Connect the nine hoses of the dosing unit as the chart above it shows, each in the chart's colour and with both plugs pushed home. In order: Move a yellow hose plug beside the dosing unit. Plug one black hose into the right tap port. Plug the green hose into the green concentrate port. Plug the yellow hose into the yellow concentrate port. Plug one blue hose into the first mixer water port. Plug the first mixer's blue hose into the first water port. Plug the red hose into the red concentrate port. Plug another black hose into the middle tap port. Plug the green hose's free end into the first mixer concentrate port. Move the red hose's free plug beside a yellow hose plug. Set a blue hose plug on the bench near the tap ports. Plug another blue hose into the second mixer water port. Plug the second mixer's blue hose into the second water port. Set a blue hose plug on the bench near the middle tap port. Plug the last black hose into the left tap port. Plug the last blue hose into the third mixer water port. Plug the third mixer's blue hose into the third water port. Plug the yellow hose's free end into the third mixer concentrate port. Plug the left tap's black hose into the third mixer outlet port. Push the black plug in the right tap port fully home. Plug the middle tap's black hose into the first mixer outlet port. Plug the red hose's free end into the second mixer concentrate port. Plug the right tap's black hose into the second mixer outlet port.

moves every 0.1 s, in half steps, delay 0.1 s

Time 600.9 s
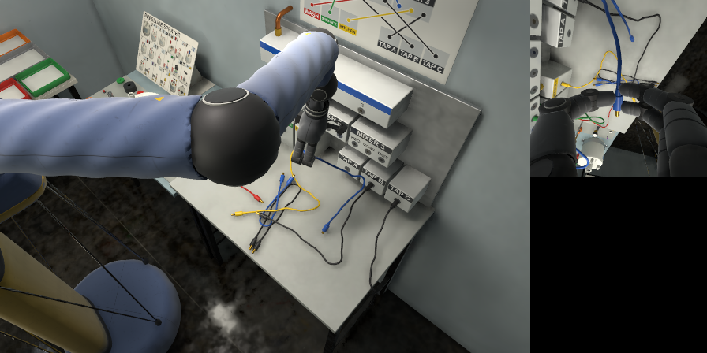C553 R522713427492600504456500410006t500484659i515510661m485515660e485586332

R494514522502522500500
R494514522502524500500
R496514520500524498500
R496514522500522498500
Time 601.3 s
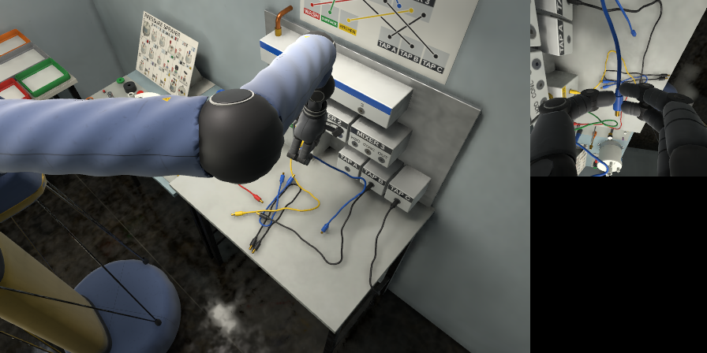C553 R522717432492600505441500419006t500484659i515510661m485515660e486590335

R496512522500522500500
R496512522500524500500
R494514524500524500500
R494514524500522498500
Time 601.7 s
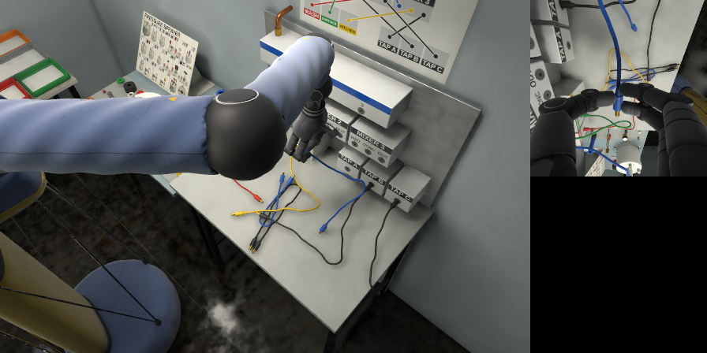C553 R522720437493600506428499431006t500484659i515510661m485515660e487593339

R496512524502522498500
R496510518502518500500
R496506512500514500500
R498500506
